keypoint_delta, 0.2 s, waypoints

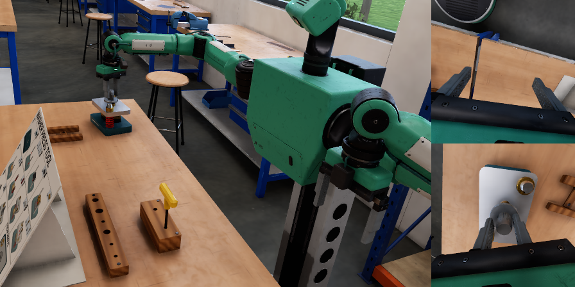R -355 571 1551, 0 100 0, -60 0 -80, 34. L 284 420 617, 0 100 0, 51 0 -86, 110. Base. Camera 1592, 5 43 90, 99 -11 0

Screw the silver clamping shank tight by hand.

R500500500479500510522500490 L500500500 B500500500
